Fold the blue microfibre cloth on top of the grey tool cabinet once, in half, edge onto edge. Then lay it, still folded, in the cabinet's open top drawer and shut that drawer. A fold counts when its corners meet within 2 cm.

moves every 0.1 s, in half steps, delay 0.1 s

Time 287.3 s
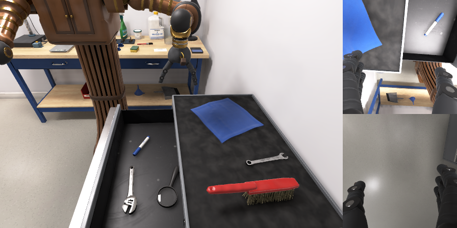C539 R329603345500600500600500506126t500425645i523574647m500574647r477574647e325574425 L510598421500600500400500494126t500576645i523426647m500426647r477426647e525549505

hold
Li500498499r500498499
Li500490495r500490495
Li500486493r500486493
Li500480489r500480489
Li500485491r500485491
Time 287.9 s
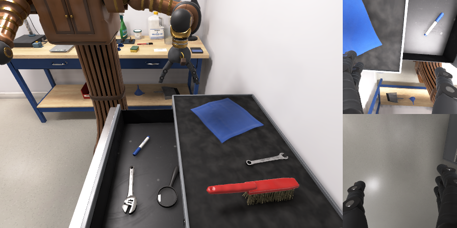C539 R329603345500600500600500506126t500425645i523574647m500574647r477574647e325574425 L510598421500600500400500494126t500576645i523415641m500426647r477415641e525549505

Li500487491r500487491
Li500491493r500491493
hold
hold
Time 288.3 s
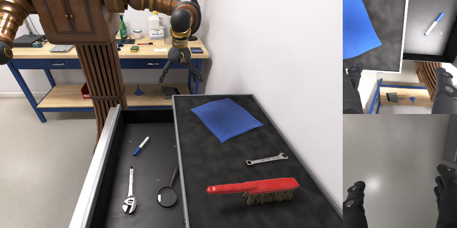C539 R329603345500600500600500506126t500425645i523574647m500574647r477574647e325574425 L510598421500600500400500494126t500576645i523399631m500426647r477399631e525549505

L491498495497494506500
L480498487495486512500t500499500m500501500
L465496476489476520500t500497501m500505502
L452492464484466529500t500494502i500502502m500510503r500502502
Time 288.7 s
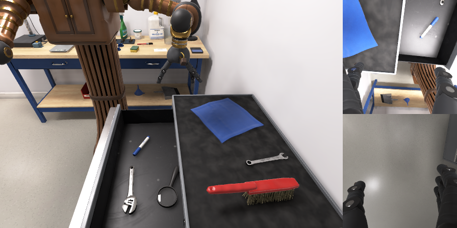C539 R329603345500600500600500506126t500425645i523574647m500574647r477574647e325574425 L507598419494600497401494487126t500575645i523398630m500427647r477398630e525550504

L440484450483454542500t500498501i500499499m500503501r500499499
L431474439484444553500t500494502i500501501m500508502r500501501
L428462434487438561500t500501499i500498498m500498499r500498498
L432450432491436565500t500495502i500501500m500508502r500501500
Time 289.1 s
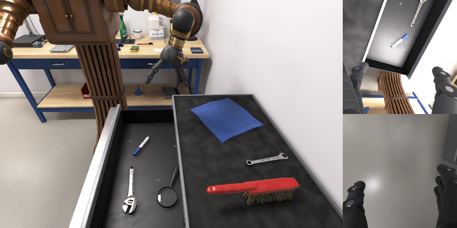C539 R329603345500600500600500506126t500425645i523574647m500574647r477574647e325574425 L493594407467592478420460456119t500571647i523399631m500434649r477399631e525552504

L439440433497436568500t500500498i500498498m500497497r500498498
R499498501 L448432433501438572500t500497501i500498498m500505501r500498498
L459424435505442578500t500490502i500500499m500515502r500500499
L471418437507444580500t500500499i500496497m500500499r500496497
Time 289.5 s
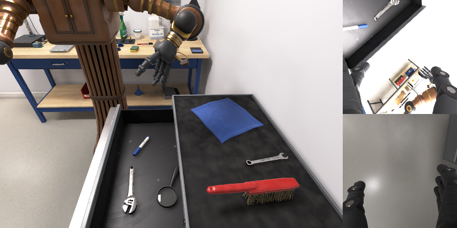C539 R329603345500600500600500506126t500425645i523574647m500574647r477574647e325574425 L480580391441566454477432430114t500568647i523401632m500437649r477401632e523555502

L483414438513446583500t500495500i500498498m500507500r500498498
L496412442516450586500t500502497i500495495m500492496r500494495
L511412444518454590500t500500499m500499499r500496496
L522414447519456591500t500493500i500498499m500508500r500499499
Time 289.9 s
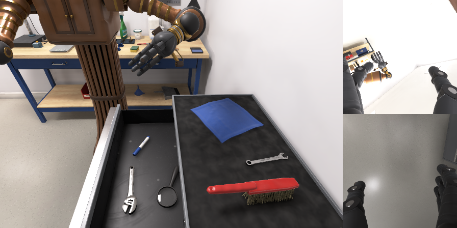C539 R329603345500600500600500506126t500425645i523574647m500574647r477574647e325574425 L478560378432531433546448428106t500565646i523402633m500441648r477401632e522558501

L535418450519460594500t500498500i500495496m500501500r500498498
L548422454519464597500t500499499m500496499
L569428452514462591500t500501498m500494498
L594436448503456582500t500501499
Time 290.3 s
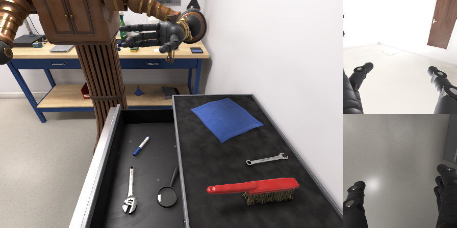C539 R329603345500600500600500506126t500425645i523574647m500574647r477574647e325574425 L487542367445497417583506445103t500562646i523398630m500441648r477398630e521561500

L618448451493448567500t500498500m500502500
L633460459485440546500t500492501i500502501m500510501r500503503
L609478473488448525500t500497500i500500499m500503500r500499500
L562492489493470510500t500493501i500502502m500508501r500502502
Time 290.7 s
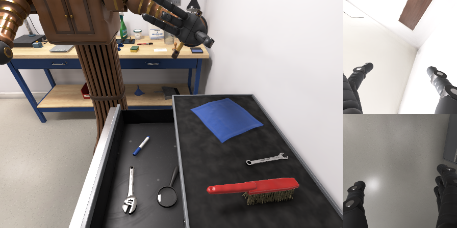C539 R329603345500600500600500506126t500425645i523574647m500574647r477574647e324574425 L513532358486475404588542476096t500559646i523399631m500445647r477399630e519565497

L530494497496484504500t500501499i500498499m500497499r500499499
L521494501496488504500
L521496503496488504500
L521498503496490504500r500498498
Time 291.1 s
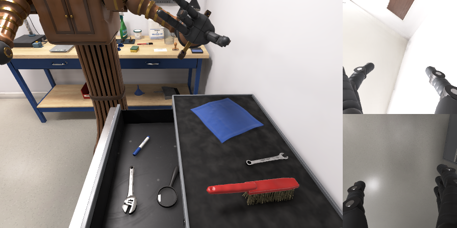C539 R329603345500600500600500506126t500425645i523574647m500574647r477574647e324574425 L521530357500472404588545487097t500558645i523398629m500444647r477399631e518566496

L521498503496490504500m500499500
L521498501497490503500
L521498501499490504500
L521498501499490504500
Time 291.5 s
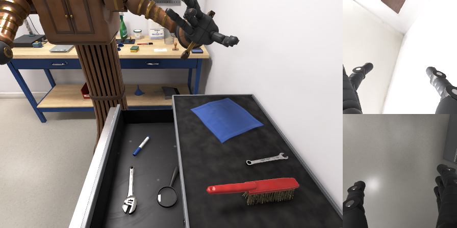C539 R329603345500600500600500506126t500425645i523574647m500574647r477574647e325574425 L526530357508470405588547492098t500559645i523398630m500443647r477399631e518567496

L521498501499490504500r500497497
L521498501497490506500
L521498501496490504500
L544500505495482514500t500499500m500501500
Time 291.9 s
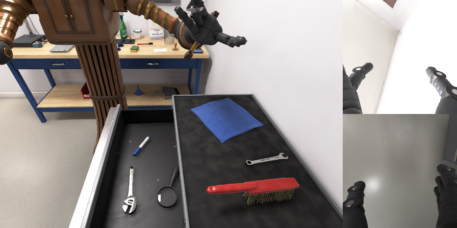C539 R329603345500600500600500506126t500425645i523574647m500574647r477574647e325574425 L531530357516469406586551498099t500559645i523398630m500443647r477399631e517568495

L588508516490464534500
L613522525484458559500t500498500m500503500r500498498
L603540527476466582500t500494501i500501501m500509501r500500499
L586556525471476596500t500499500i500499499m500502500r500498498
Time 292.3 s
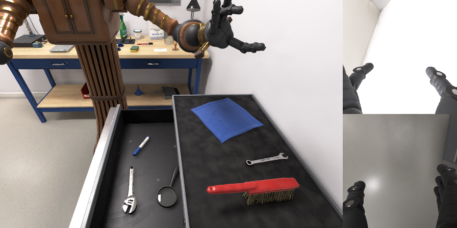C539 R329603345500600500600500506126t500425645i523574647m500574647r477574647e325574425 L550533361547471417564576510096t500558645i523398630m500444647r477400631e515570493

L569570526467480598500t500494501i500501500m500509501r500498498
L556578527466478596500t500500499i500499499m500500499r500496496
L546588529464474595500t500499500m500504500
L535592530467470592500t500493500i500499499m500511499r500499499
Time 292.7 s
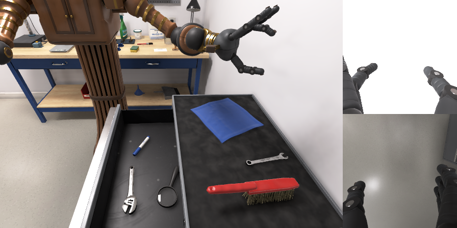C539 R329603345500600500600500506126t500425645i523574647m500574647r477574647e325574425 L565550367572496431497600491086t500554645i523401632m500451647r477402633e513573490

L521598530467468589500t500499500i500497497m500501500r500496496
L508600532469464586500t500495500i500498498m500505500r500497497
L496602534472460583500t500499500i500496496m500495500r500495495
L482600535475456580500t500497500m500498500
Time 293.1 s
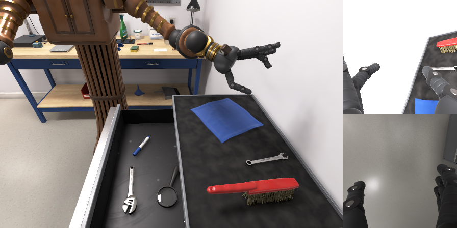C539 R329603345500600500600500506126t500425645i523574647m500574647r477574647e325574425 L569572374579532447444572459078t500551645i523401632m500456647r477403634e511576487

L469598537479452579500t500498500m500497500
L458594537482450576500i500497497m500503500
L446588538486448571500t500496500i500498498m500508500r500497497
L442576536491450565500t500499500i500497497m500502500r500495496
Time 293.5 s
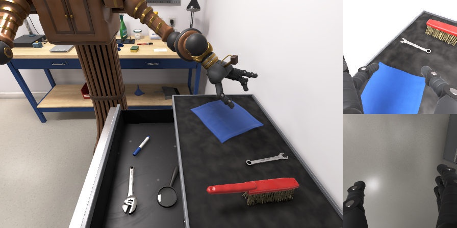C539 R329603345500600500600500506126t500425645i523574647m500574647r477574647e325574425 L561595383566567466436525427077t500549645i523401632m500455647r477402633e508578484

L445560533496456554500t500493500i500497498m500508500r500497497
L452544529500464541500t500498500i500496496m500498500r500496496
L461530521503472530500r500496496
L476518514502482518500r500496496
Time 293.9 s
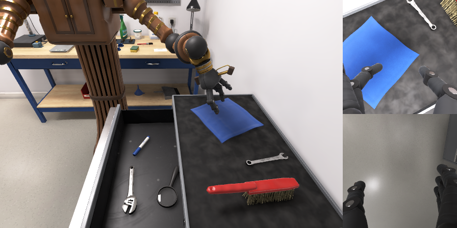C539 R329603345500600500600500506126t500425645i523574647m500574647r477574647e325574425 L549608390545587481457502410068t500545645i523400631m500459647r477402633e507579482

L489506506502492510500r500496496
hold
Lm500499500r500493494
hold
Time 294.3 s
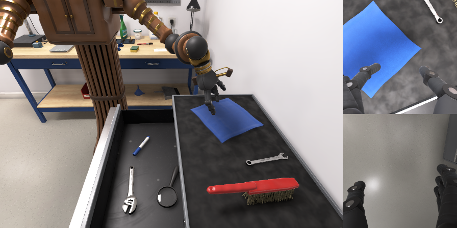C539 R329603345500600500600500506126t500425645i523574647m500574647r477574647e325574425 L547609391540590484463500407071t500546645i523398629m500457647r477402633e506579481

L505504494t500499500m500502500r500496496
L511516480500498500500t500494499i500502502m500511499r500501500
L517530464503496500500t500496500i500499500m500505500r500500499
L523542448506494500500t500495500m500505500r500498498
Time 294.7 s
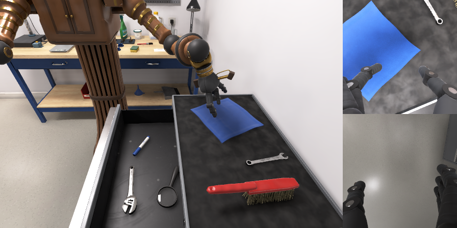C539 R329603345500600500600500506126t500425645i523574647m500574647r477574647e325574425 L549612388540590485464500407064t500543645i523398630m500462646r477401632e504580478

L527548441506494500500t500490500m500505500
L526550442504494498500t500489500
L521550451503496500500t500490500m500505500r500496496
L513550468501498499500t500495500m500505500
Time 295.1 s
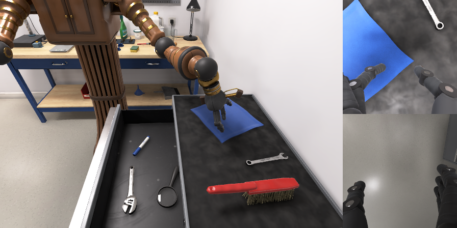C539 R329603344500600500600500506126t500425645i523574647m500574647r477574647e324574425 L554623376540591491468504405050t500534645i523397629m500467646r477401633e495578461

L508546486501498499500t500497500m500505500
L504540496t500496499i500502501m500506499r500497497
L503530500499500499500t500499500i500501500m500501500r500496496
L500516500m500501500r500496496
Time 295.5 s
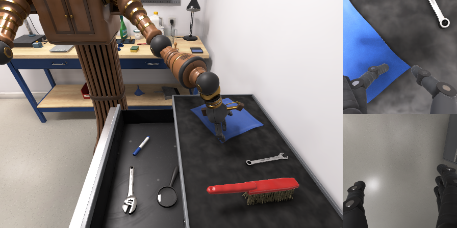C539 R329603345500600500600500506126t500425645i523574647m500574647r477574647e325574425 L556632373540591492469505405040t500530645i523399630m500472646r477402633e490573452

Li500498499r500496496
Li500499500
hold
Li500501501
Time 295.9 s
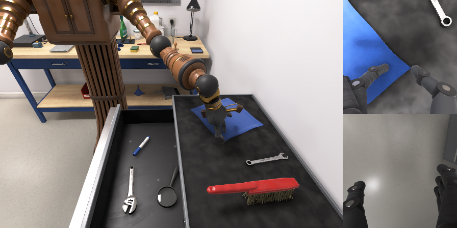C539 R329603345500600500600500506126t500425645i523574647m500574647r477574647e325574425 L556633373540591492469505405040t500530645i523397629m500472646r477403634e490574452

hold
L501504501r500496496
L500508503
L499510501
L499510501
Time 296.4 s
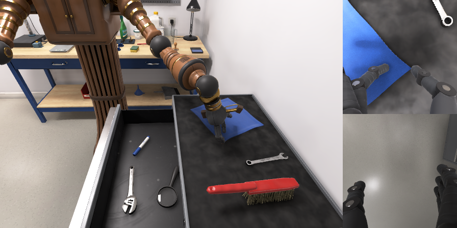C539 R329603345500600500600500506126t500425645i523574647m500574647r477574647e325574425 L556634373540591492469505405040t500530645i523397629m500473646r477403634e490574452

L500510500r500496497
L500510500
L499510501
L500514503r500496496
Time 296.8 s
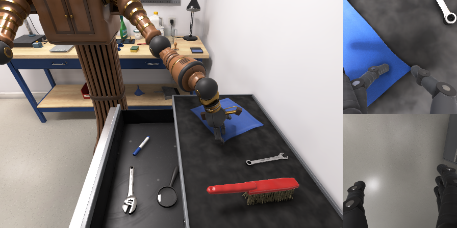C539 R329603345500600500600500506126t500425645i523574647m500574647r477574647e325574425 L556637373540591491469505405039t500530645i523397629m500473646r477402633e489574451

L500500500
Lr500496497
L503500500r500498498
Lr500496497
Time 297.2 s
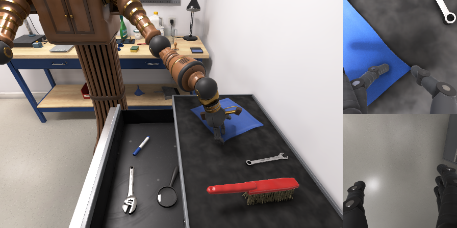C539 R329603345500600500600500506126t500425645i523574647m500574647r477574647e325574425 L556637372540591491469505405040t500530645i523397629m500472646r477400632e489574451

Lr500498498
Lr500499499
L500500503
L500504503r500498498
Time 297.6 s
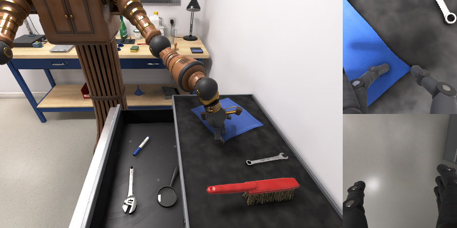C539 R329603345500600500600500506126t500425645i523574647m500574647r477574647e325574425 L556636373540591491469505405040t500530645i523397629m500473646r477399630e489574451

L502506507t500495500m500504500r500498498
L503508511
L505508515t500489500m500509500
L506508517t500494498m500508498r500498498
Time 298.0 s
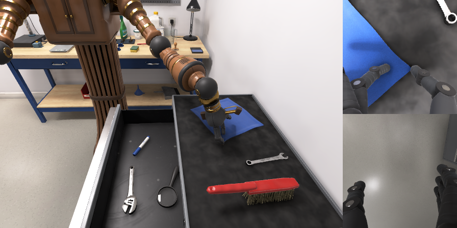C539 R329603345500600500600500506126t500425645i523574647m500574647r477574647e325574425 L556637373541591491468504405036t500529645i523397629m500475646r477400631e490575453

L506510517t500484495i500503503m500522492r500501501
L506508517t500476490i500507506m500532484r500504503
L505506515t500477491i500508506m500528486r500506505
L503504508t500482493i500507506m500520490r500507505
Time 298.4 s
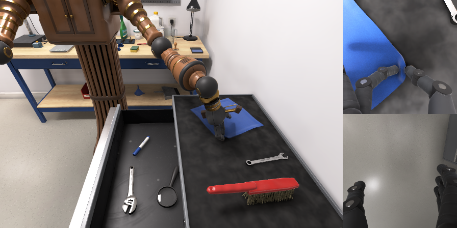C539 R329603345500600500600500506126t500425645i523574647m500574647r477574647e325574425 L557637376540591491469505405003t500515641i523400632m500495640r477402633e491577456

Li500506505r500507505
L502506504t500483493i500507504r500506504
Lt500482493m500521489r500506504
Lt500482492i500502502m500522488r500506504
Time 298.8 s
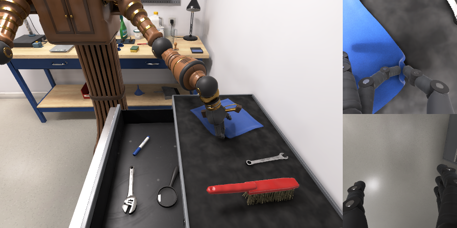C539 R329603345500600500600500506126t500425645i523574647m500574647r477574647e325574425 L557637377541591491469505405002t500514642i523409638m500495641r477409638e492577457

Lt500481492
Lt500481491m500523487
Li500499499r500503502
Lt500481491i500502501
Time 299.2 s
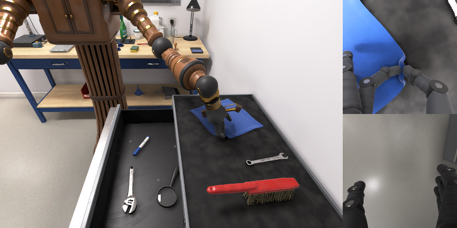C539 R329603345500600500600500506126t500425645i523574647m500574647r477574647e325574425 L557637377541591491469505405001t500514643i523412641m500495642r477411640e492577457

Li500503502r500502501
Li500504502
L503500500
L500490500i500501501r500504502
L497474503499498501500i500503501m500522488r500504503
L483454512497492503500t500487495i500502501m500515494r500505503
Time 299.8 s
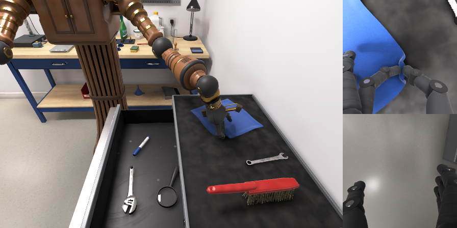C539 R329603345500600500600500506126t500425645i523574647m500574647r477574647e325574425 L557636378540591492469505405001t500514643i523416643m500495642r477413641e492577457

L470438521497486506500t500492498i500500499m500507498
L462438535498484509500t500490496i500502500m500510496r500499499
L461444548498484509500t500486495i500502501m500515493r500499499
L463456561499486507500t500484493i500505502m500519490r500500499
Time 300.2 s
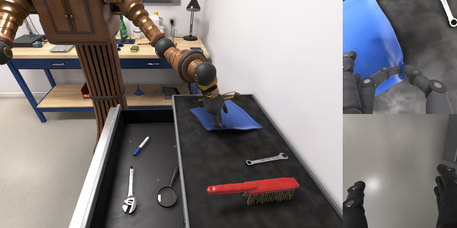C539 R329603345500600500600500506126t500425645i523574647m500574647r477574647e325574425 L552625382538592493477502403003t500514644i523418643m500494643r477417643e495580464

L464466565499490507500t500482491m500522488r500502501
L470474559500494506500t500479490m500526485r500503502
L478480545t500478489m500527484r500504502
L487490526500498503500r500502501
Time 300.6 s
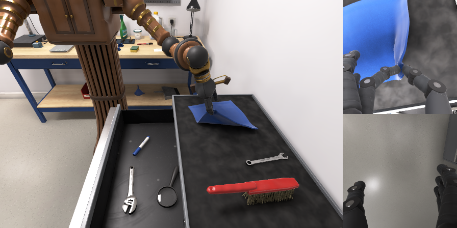C539 R329603345500600500600500506126t500425645i523574647m500574647r477574647e325574425 L544617395535594494484500401001t500513644i523423645m500494643r477417643e503582479

L495496509t500479489m500526485
Lt500485493i500501500m500518491r500502500
Lt500491496i500501501m500510496
Lr500502501
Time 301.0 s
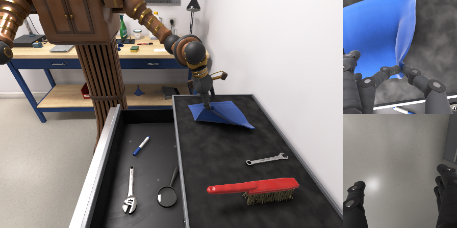C539 R329603345500600500600500506126t500425645i523574647m500574647r477574647e325574425 L542616398534594495485500401001t500513644i523423645m500494644r477421645e505581482

hold
Lt500490496i500499500m500511495
L496500504i500499499
L484506520504506498500
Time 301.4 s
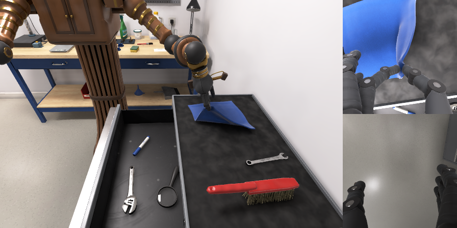C539 R329603345500600500600500506126t500425645i523574647m500574647r477574647e324574425 L542616398534594495485500401002t500513644i523423646m500493644r477422645e505581482

L472512539510512498500
L460516555513514498500m500512495
L454520564514516499500
L461528560510518507500t500489495m500514493
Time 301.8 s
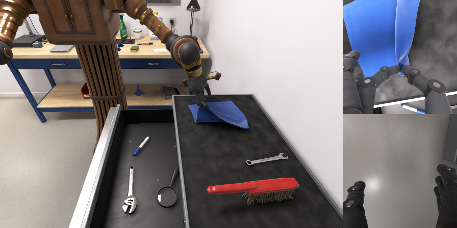C539 R329603345500600500600500506126t500425645i523574647m500574647r477574647e325574425 L536618405535594498478506403002t500513644i523423645m500493645r477422646e507582490

L474534549506516511500t500487494m500518491
L486532533502512515500t500484493m500521489
L495524520501508514500t500486494m500518491
L499512510t500485493m500521489
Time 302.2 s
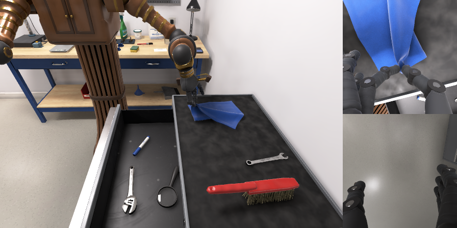C539 R329603345500600500600500506126t500425645i523574647m500574647r477574647e325574425 L530625416528596499466509406001t500512644i523423645m500493645r477422646e512578502

Lt500487494m500518491
L500498500499500501500t500491496i500501501m500513494
hold
hold
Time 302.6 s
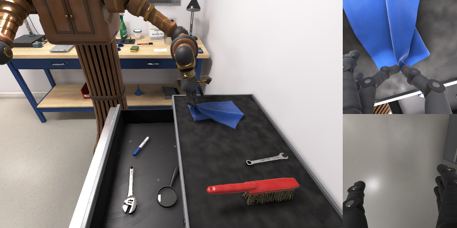C539 R329603345500600500600500506126t500425645i523574647m500574647r477574647e325574425 L529627417525597498465507407001t500512644i523423645m500493645r477422646e514575504

Li500500499
L500500500i500499499
hold
hold
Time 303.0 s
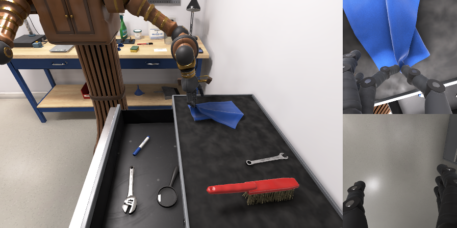C539 R329603345500600500600500506126t500425645i523574647m500574647r477574647e325574425 L530627417525597498465507407001t500511644i523424645m500493645r477422646e514575504

hold
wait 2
L498506520507498498500
L496516537514498497500
L496524537516498501500
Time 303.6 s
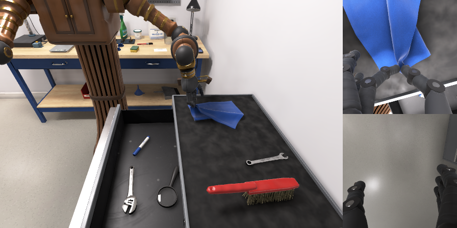C539 R329603345500600500600500506126t500425645i523574647m500574647r477574647e325574425 L529627418525597500465509407000t500511644i523423645m500493645r477422646e514575504

L497528530512496508500
L497526521509496511500
L498520514505498510500r500500499
L499510507502500507500t500495498i500493497m500507496r500493496
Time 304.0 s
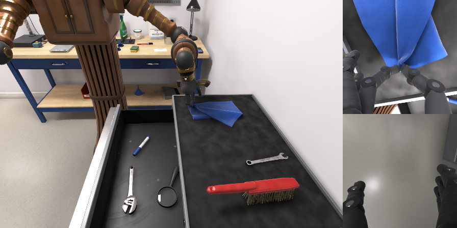C539 R329603345500600500600500506126t500425645i523574647m500574647r477574647e325574425 L528633425521597509467516407000t500511644i523423645m500494645r477422646e513577505

L500500503t500501500i500483491m500499500r500486492
L500494500t500514501i500481489m500484501r500481489
L500490500t500507501i500484489m500491501r500483489
L500476500t500513501i500489492m500485501r500487490
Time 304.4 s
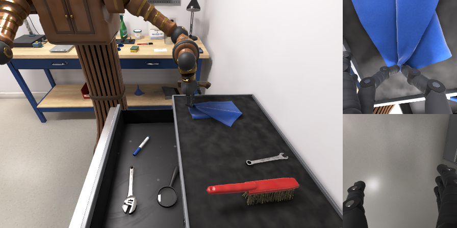C539 R329603345500600500600500506126t500425645i523574647m500574647r477574647e325574425 L528634426518598510466516407005t500513644i523408638m500490645r477410639e513576506

L501462499t500505501m500495501
L508448494498498496500t500511500m500489500
L521438486497494492500t500504500i500499499m500496500
L543444471495488485500t500511500m500489500
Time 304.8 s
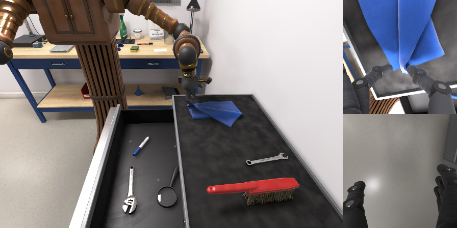C539 R329603345500600500600500506126t500425645i523574647m500574647r477574647e325574425 L529626425519598510467516407028t500524645i523399630m500478647r477398629e516571505

L563456455492484479500t500504500i500498498m500497500
L573466448488480478500t500511500m500490500
L577470446483478477500t500504500m500497500
L579478447482478478500t500510500m500491500
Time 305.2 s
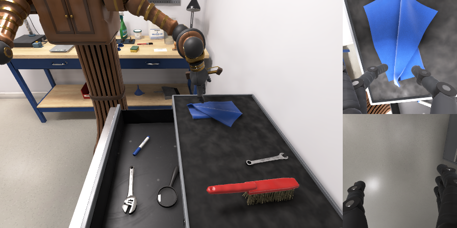C539 R329603345500600500600500506126t500425645i523574647m500574647r477574647e325574425 L542616417531595507480514403044t500532645i523399631m500470647r477397629e515573497

L573484450482480484500t500504500m500497500
L557488462484486488500t500507500m500493500
L537492474487490491500
L521496486
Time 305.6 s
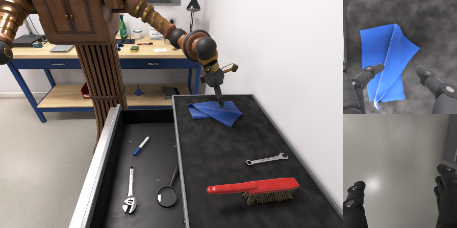C539 R329603345500600500600500506126t500425645i523574647m500574647r477574647e325574425 L557612406541591501495503400058t500539645i523399631m500463647r477397629e511575487

hold
L500500500
hold
L501502499t500498500i500498498m500503500
